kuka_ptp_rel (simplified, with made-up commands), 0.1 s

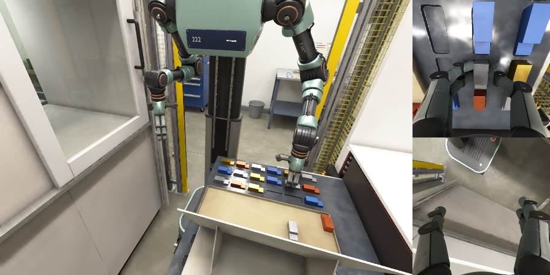R joints -40 -8 137 -6 -96 -37, 206 -222 193, 0 0 -100, 85 52 0, 126, tips 0 -75 146, 12 74 147, -12 74 147. L joints -39 30 100 26 -60 6, 179 384 33, 1 0 -100, -100 -1 -1, 20, tips 0 18 145, 12 -19 146, -12 -18 146. Torso joints 923. Base. Camera 888 231 620, -82 -27 -51, -33 94 2

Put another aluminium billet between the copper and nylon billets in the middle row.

L: GRIP(5.0)
